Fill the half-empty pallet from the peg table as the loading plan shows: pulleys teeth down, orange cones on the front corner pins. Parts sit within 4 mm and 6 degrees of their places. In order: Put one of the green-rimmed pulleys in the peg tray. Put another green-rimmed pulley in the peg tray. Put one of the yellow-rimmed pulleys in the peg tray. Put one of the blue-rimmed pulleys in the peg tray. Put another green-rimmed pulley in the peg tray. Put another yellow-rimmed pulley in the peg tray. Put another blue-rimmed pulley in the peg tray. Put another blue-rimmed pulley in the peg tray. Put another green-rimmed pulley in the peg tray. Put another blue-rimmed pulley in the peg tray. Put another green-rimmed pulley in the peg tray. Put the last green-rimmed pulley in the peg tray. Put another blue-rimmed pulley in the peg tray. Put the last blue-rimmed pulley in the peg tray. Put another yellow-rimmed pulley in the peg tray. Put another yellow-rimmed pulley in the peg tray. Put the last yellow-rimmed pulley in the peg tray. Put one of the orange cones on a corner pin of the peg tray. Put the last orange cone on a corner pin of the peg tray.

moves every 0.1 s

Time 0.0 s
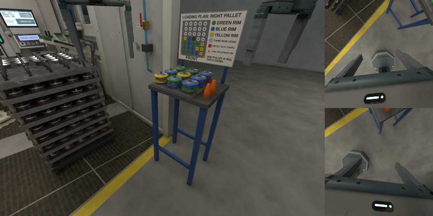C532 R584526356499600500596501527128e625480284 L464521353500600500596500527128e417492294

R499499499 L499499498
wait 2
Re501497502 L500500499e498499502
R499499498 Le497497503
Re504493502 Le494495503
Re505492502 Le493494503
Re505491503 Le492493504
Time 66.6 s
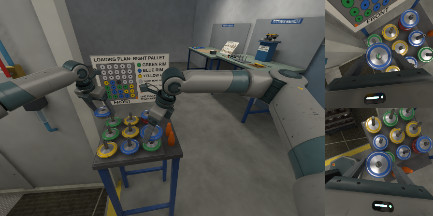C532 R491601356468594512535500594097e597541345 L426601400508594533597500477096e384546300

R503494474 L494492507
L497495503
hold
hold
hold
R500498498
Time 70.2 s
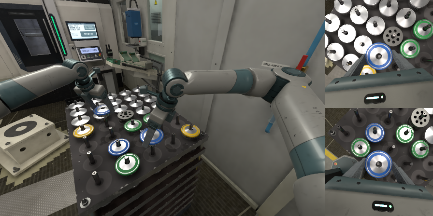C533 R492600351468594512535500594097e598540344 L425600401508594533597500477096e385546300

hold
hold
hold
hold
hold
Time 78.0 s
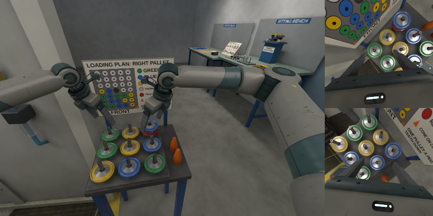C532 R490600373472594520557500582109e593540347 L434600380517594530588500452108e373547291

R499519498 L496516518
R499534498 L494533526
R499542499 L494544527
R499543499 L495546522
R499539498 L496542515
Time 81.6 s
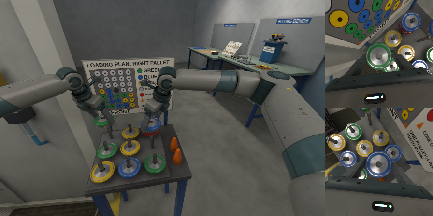C533 R489603377471594517550500587097e592543347 L430604384513594532592500462096e375549293

R496482527501487500500 L490481455500482500500
R495487526501489500500 L490486456500485500500
R496491520501492500500 L492491466500489500500
R498495512 L495494479
hold
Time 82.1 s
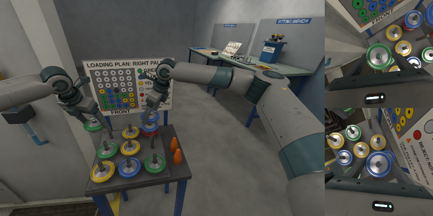C532 R487600386469594513539500592097e589543348 L427600371507594534598501478096e367545284

R501497501
hold
hold
hold
hold
B500501502
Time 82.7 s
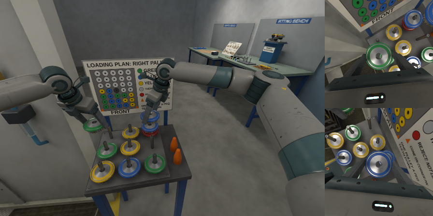C532 R487600387469594513539500592097e588543348 L427600370507594534598500478096e366545284

B499506508
B499513517
L498498497500500499500 B498520526
L496498497 B497527535
B495533545
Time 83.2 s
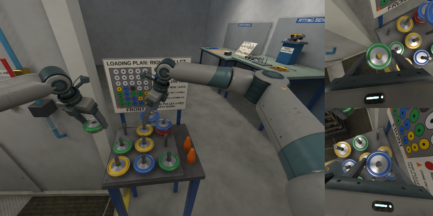C533 R487600386469594513539500592097e591543347 L427600370507594533598500478096e368545286

B494539553
B494544560
B493549566
B492553572
B490556577
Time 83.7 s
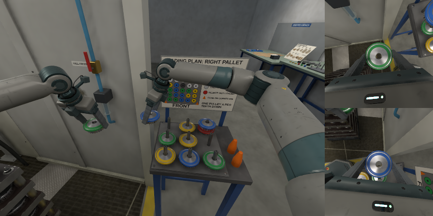C533 R487600386469594513539500592097e595543346 L427600370507594533598500478096e371545288

B490559581
B489561584
B489563586
B489563587
B489563587
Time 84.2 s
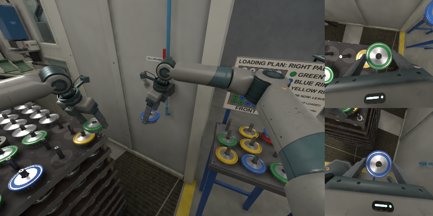C533 R488600386469594513539500592097e596543346 L427600370508594533598500478096e372545288

B489562585
B490560582
B491557579
B491554574
B492550569
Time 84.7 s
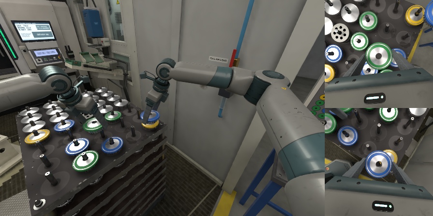C533 R488600386469594513539500592097e595543347 L427600370508594533598499478096e371545287

B493546562
B494540556
R503498499500500501500 B495535547
B497528539
B498522530
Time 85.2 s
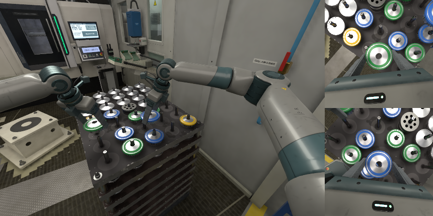C532 R488600387469594513539500592097e592543348 L428600370508594534598499478096e369545286

B498515521
B499509511
hold
hold
hold
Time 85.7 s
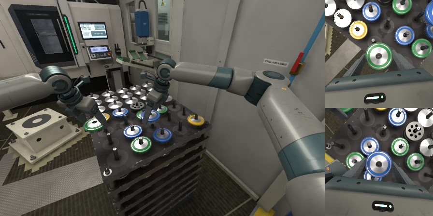C532 R488600387469594513539500592097e589543348 L427600370508594533598500478096e366545284

hold
hold
hold
hold
hold
R502498507 L500498512
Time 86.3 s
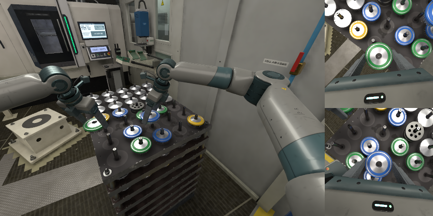C532 R487600387469594513539500592097e589543348 L427600370508594533598500478096e366545284

R502499516500501500500 L499499527500501500500
R503503527500502500500 L499503546501502500500
R503508532501503500500 L499507555501503500500
R503511527 L499511545
R502512517501502501500 L499512527
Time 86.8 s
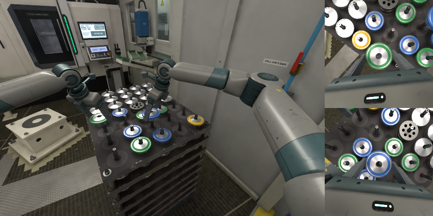C533 R488602396469594514541500591097e586546349 L427602386509594533597499476096e375548292

R501514506 L499514510
R500516500 L499516501e503511504
R500524498 L500524499e502513503
R501533499 L500533499e501518502
R501536499 L500536499e501520502
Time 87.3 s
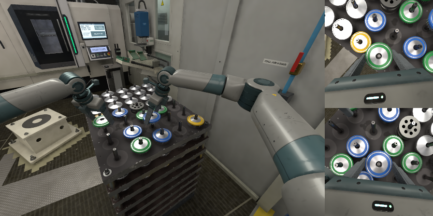C532 R488611398469594514542500591097e586551350 L426611389509594534597500475096e376552294

R501533499 L500533499e501520502
R501525498 L500525498e502515502
R501517497 L500516497
L501508497
L501503498
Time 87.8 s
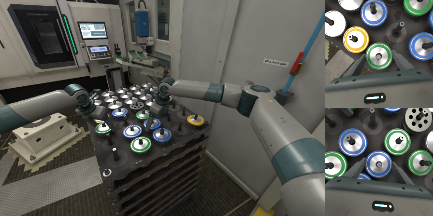C533 R488622398468594514542500591097e586556350 L426622389509594534597500475096e375558293

R500499499
hold
hold
R500501499500500500514 L500500499500500500514
R500501499500500500512 L500500499500500500512
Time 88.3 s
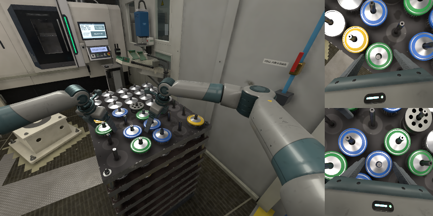C532 R488622398468594515542500591111e586557350 L426622390509594534597500475109e376558294

hold
hold
R500497499 L500497498
R500485498 L500485498
R500471499e495484501 L500471499
R500459499 L500459499
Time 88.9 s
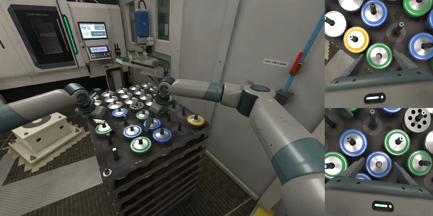C532 R488620398468594514542500591109e586555350 L426619389509594533597500475108e376557294

R502455499 L502455497
R507459497500502499500 L509458486e499477497
R513464497500504499500 L518464473
R521472496500505499500 L526472461
R527479496500505500500 L531479453
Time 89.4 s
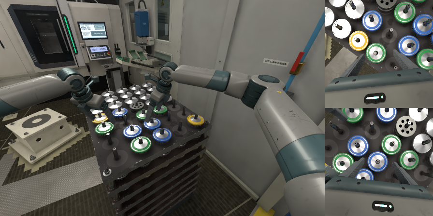C532 R491604398470594516545499590109e588546349 L430604383509594534597500476108e374547292

R529485496500504500500 L533486450
R529490496499503500500e521495493 L533490451
R525492496499502500500 L529493456
R520494496499502500500 L524495464
R513496497 L516497476
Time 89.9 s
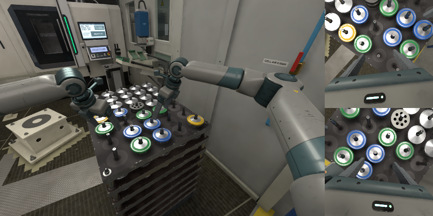C532 R502600397470594516548500587109e597544346 L442600366508594534597500476108e371544289

hold
L503499494
hold
hold
hold
hold
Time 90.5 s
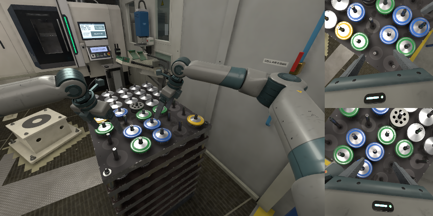C532 R503600397470594516549500587109e599544345 L444599363509594533597500475108e371544289

hold
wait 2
B499499498
B498495492
B495489482
B492483471
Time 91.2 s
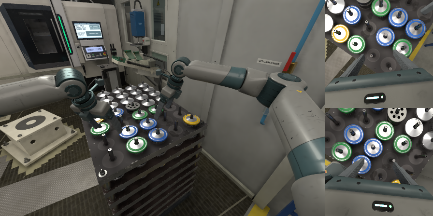C532 R504600397471594516549500587109e598544346 L445600363509594533597499475108e371544287

B488478461
L504498499 B485472452
B483468444
B480464437
B478461430
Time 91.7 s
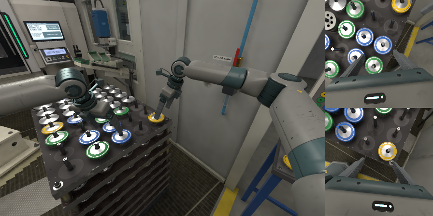C533 R504600396471594516549500587109e593544348 L445600362509594533597500475108e367544285

B476457424
B475455420
B473453417
B473453415
B473453414
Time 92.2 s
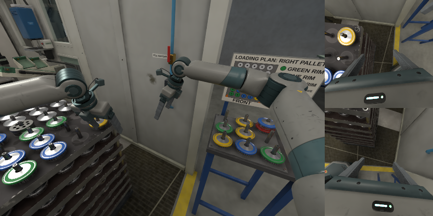C533 R504600396470594516549501587109e592544348 L444599362509594533597500475108e366544284

B473453415
B473454418
B475456421
B477458425
B479461431
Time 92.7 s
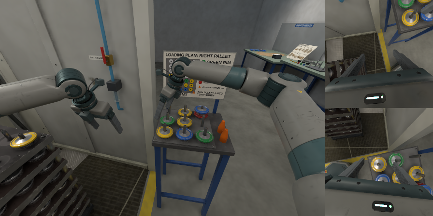C532 R503600397470594516549501587109e592544348 L444599362508594533597500475108e366544286

B481465438
B483470446
B486474454
B489479463
B492485473
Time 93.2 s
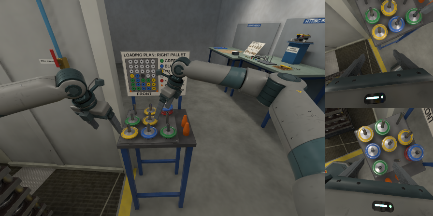C532 R503599397470594516549501587109e595544347 L444599363508594533597500476108e368544288

B495491484
B499496493
hold
hold
hold
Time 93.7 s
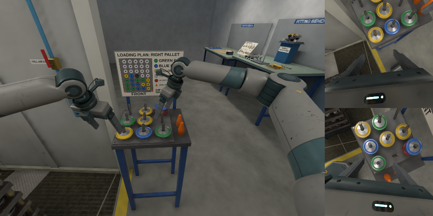C532 R503600397470594516549500587109e599544345 L444600363509594533597500476108e371544289

hold
hold
hold
hold
R500513500
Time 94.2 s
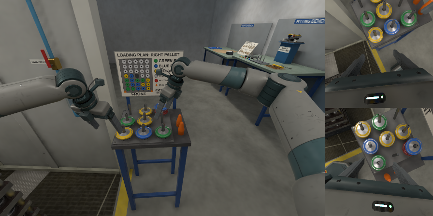C532 R503600397470594516549500587109e599544345 L444599363509594533597500475108e371544289

R501528501
R502547501
R502558501
R501562500e499530502
R500559500
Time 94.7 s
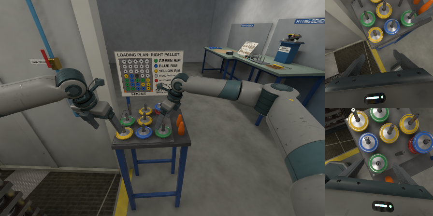C532 R504619398470594516549501587109e599553346 L444599363509594533597500475108e371544289

R500551499
R500544499
R500534498
R500525498
R500514499
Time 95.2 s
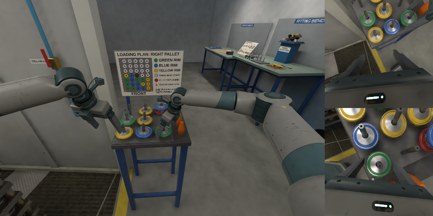C532 R504634397470594516549501587109e599561346 L444599363509594533597500475108e371544289

hold
R500501499
hold
hold
R500499499500500500460
R500499499500500500460
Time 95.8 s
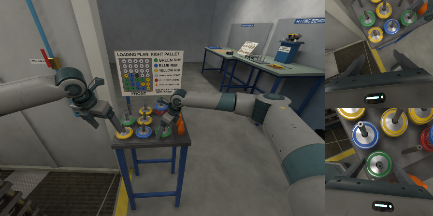C532 R504635398470594516549500587097e599562346 L444599363509594533597500475108e371544289

R500499499500500500460
R500499499501500500490
R500487499501500500490
R500465499500500500490
R500443499e500472500
R499428499e499464500
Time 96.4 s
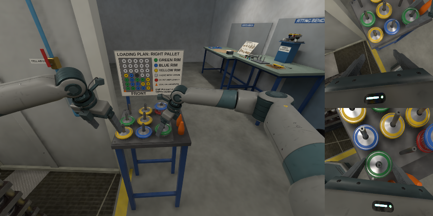C533 R504628397470594516549500587097e599559346 L444599363509594533597500475108e371544288

R498429497e497464500
R496438497
R493451496 L499500498
R489460495 L497500496
R485467493501499500500 L496499493
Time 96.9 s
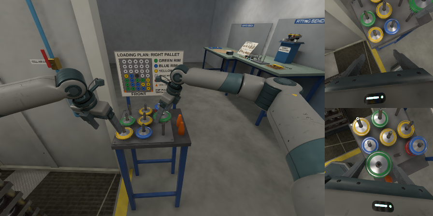C532 R502606397470594516549501587097e598547346 L444600362509594533597500475108e371544288

R484474491 L494499492
R486482492 L495499492
hold
R496494497 L499499497
hold
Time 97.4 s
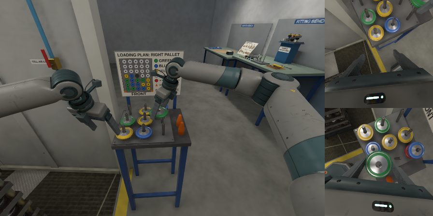C532 R498600395470594517548500588097e595544347 L443600360509594534597500475108e369544287

hold
hold
B501503504
B501507512
B502513521
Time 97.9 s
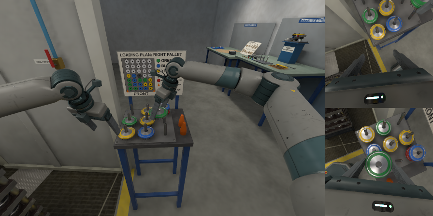C533 R497600395470594517548500588097e595544346 L442599360508594533597500475108e369544288

B503519530
R497497498 B504525538
B504530547
B504535554
R500497498500500500500 B505539561
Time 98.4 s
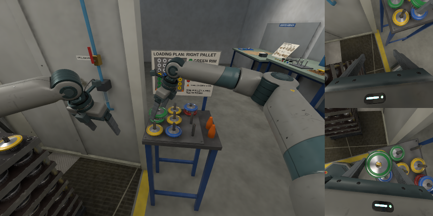C533 R497600395470594517548500588097e599544345 L442600360508594533597500476108e372544289

B505542567
R499497498 B505546573
B505549578
B506551582
B506553585
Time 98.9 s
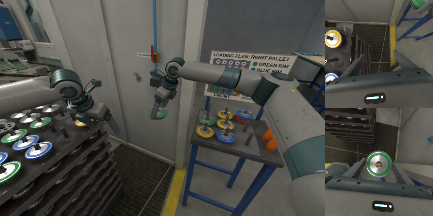C533 R497600394470594516548500588097e601544344 L443600360509594533597500475108e374544291

B506555586
B505555587
B505555587
B505554586
B506553583
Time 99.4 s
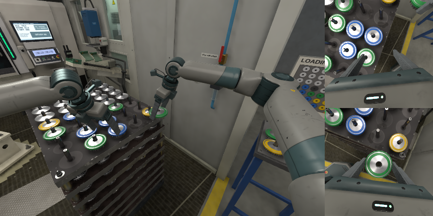C533 R498600394470594516548500588097e602544344 L443599360509594533597500475108e374544291

B505550580
B505548577
B505545572
B505542566
B505537560
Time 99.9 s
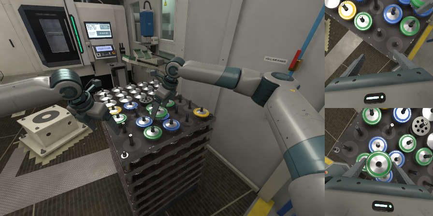C532 R498600395471594516548500588097e600544345 L443600360509594533597500475108e373544290

B505533553
B504528545
B503523536
B503517528
B502512519
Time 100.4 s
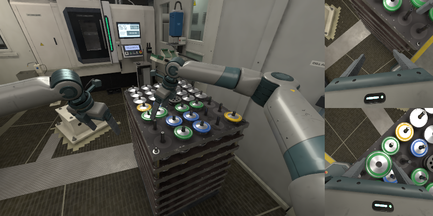C532 R498599395471594517548500588097e597544346 L443599360509594534597499475108e371544288

B501506510
hold
hold
hold
hold
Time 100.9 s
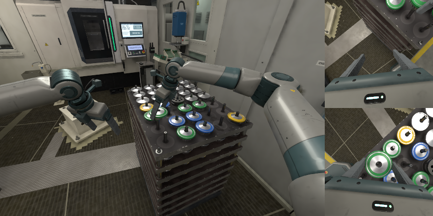C532 R497600395470594516548500588097e594544347 L443599360509594533597500475108e369544287

hold
R497505497
R496513497
R496521497
R498525498
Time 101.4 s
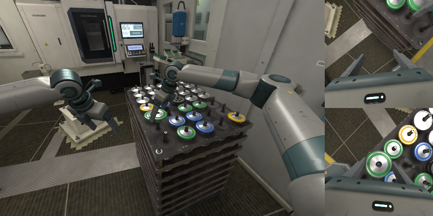C532 R496604394470594516548500588097e594546347 L443599360509594533597500475108e369544287

R499531498
R500535498
R500536498
R500533498e499517501
R500525498e496513502
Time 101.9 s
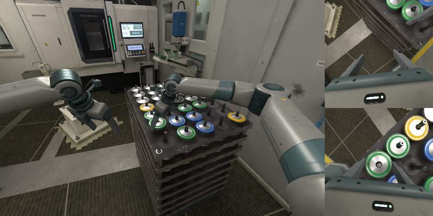C532 R496618394470594516548500588097e594553348 L443599360509594533597500475108e369544287

R500517498e498510501
R501509498e498507501
Re497502501
hold
hold
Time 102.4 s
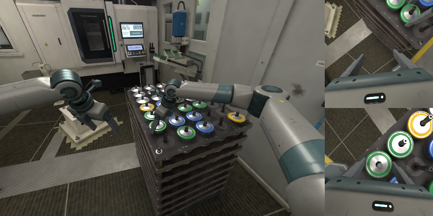C532 R496622394470594516548500588097e594555348 L443600360509594533597500475108e369544287

hold
hold
R500500499500499500514
R500500499500499500511
hold
hold
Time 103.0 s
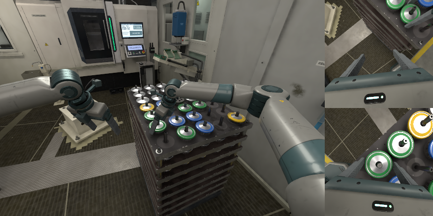C532 R496622394470594516548500588108e594555348 L443599360509594533597500475108e369544287

R500491499
R500478499
R500465499
R500457499
R501459499500504500500 L501499500500504500500
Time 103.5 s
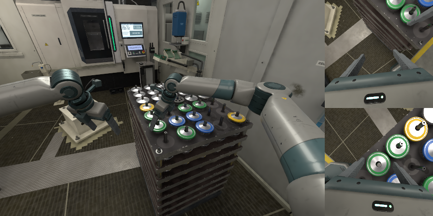C532 R496614394470594516548500588108e594552348 L443599360509594533597500475108e369544287

R501466501500510500500 L502499503500511500500
R502476502500516500500 L504499508500517500500
R504481504500520499500 L506499515500521500500
R505484505500521499500e495487500 L508499523500523500500
R508485507500522500500e495486500 L510499532500523500500
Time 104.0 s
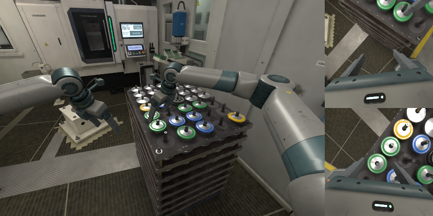C532 R497604396474594522564500577108e593546347 L444599365515594530590500455108e370546288

R510487508500522500500 L511499537501522500500
R511488510501522500500 L511499538501519500500
R510490509501518500500 L509499531501514500500
hold
R504496502500505500500
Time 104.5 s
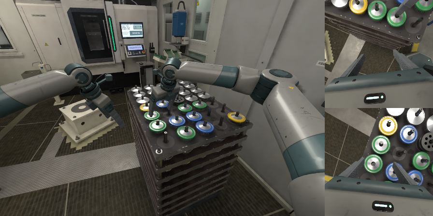C532 R501600399481594528582500557108e593542347 L448600378523594525576499435108e378548296

L500499501501501500500
hold
L500499499
hold
B500496496
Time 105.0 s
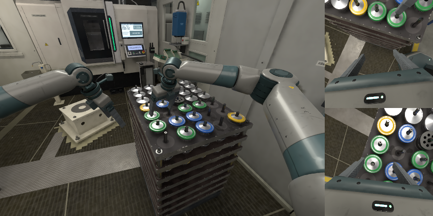C532 R501600400481594528583500556108e593541347 L448600379523594526575500434108e379549296

B501490488
B501483479
B501476471
B502468462
L503499499500500501500 B502461454
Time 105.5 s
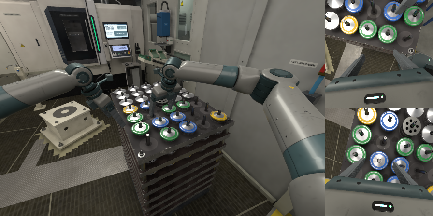C532 R502600400481594528583500556108e589541348 L449600379523594526575500434108e376549293

B502455446
B501450440
B501445433
B501440428
B501436423
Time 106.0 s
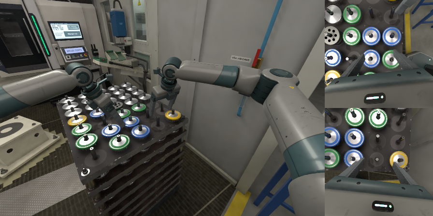C532 R502600399481594528583500556108e587541348 L448600378523594526575500434108e374549291

B500433419
B500431416
B500429414
B500428413
B500428413
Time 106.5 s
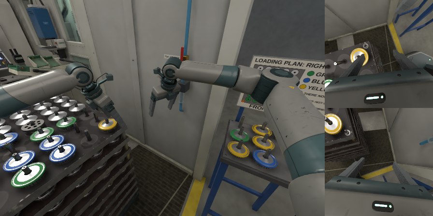C533 R501600399481594528583500556108e585541347 L448600378523594526575500434108e373548290

B500429413
B500430415
B501433418
B501436422
B501439426
